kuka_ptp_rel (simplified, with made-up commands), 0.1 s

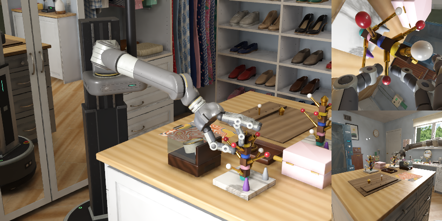R joints 18 77 68 56 -62 38 -45, 926 252 172, 53 52 -66, 27 64 72, 15, tips 0 -20 176, 30 101 174, 0 18 178, -30 102 174. Torso joints 850. Base. Camera 2212 -433 823, -89 30 -34, 33 95 -2

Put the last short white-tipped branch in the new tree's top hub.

GRIP(27.1)
SET_index({index_x 0.0, index_y 2.8, index_z -2.5})
SET_ring({ring_x 0.0, ring_y 2.3, ring_z -1.7})
